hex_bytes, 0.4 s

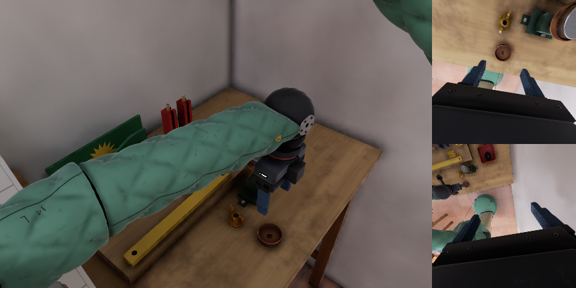R 399 -13 722, 0 100 0, 64 0 77, 110. L 114 528 461, 0 100 1, 66 0 76, 75. Camera 668, -1 64 77, 100 2 0

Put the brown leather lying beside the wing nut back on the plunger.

80C7FC8038008007FF0007CB7DABB88008007FF524
